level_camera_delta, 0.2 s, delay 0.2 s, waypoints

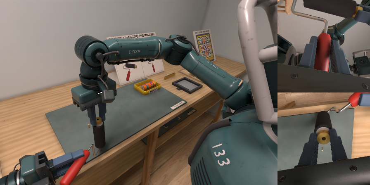R -102 329 347, -1 100 -1, -68 -1 -73, 21. L -136 396 259, 85 -2 52, -3 -100 1, 24. Base. Camera 1301, 4 54 84, 100 -7 0

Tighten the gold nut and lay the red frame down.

R501500500500610499489 L500500500500500500485 B500500500
